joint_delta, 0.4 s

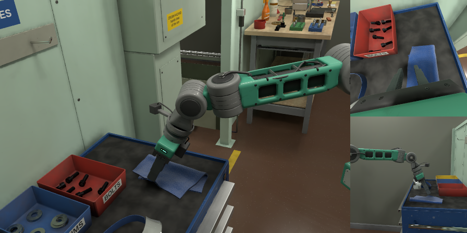R joints 10 41 13 48 21 53 11, 751 -205 1010, 34 -28 -90, -65 -76 -1, 36. Torso joints 519. Camera 897 493 1564, -26 -84 -48, -95 32 -6

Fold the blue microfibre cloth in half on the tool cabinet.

R473671391366672603476500
